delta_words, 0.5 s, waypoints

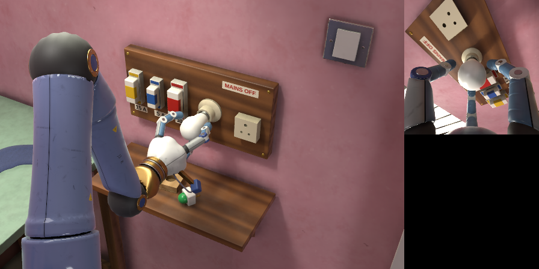R -24 662 906, 48 -1 88, -78 44 43, 66, tips 0 -41 147, 35 20 147, -36 21 147. Camera 1672, 0 60 80, 100 0 0

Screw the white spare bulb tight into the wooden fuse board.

R near 1 tipnear 13 tipright 24 open 1t500499500i500501500m499500500
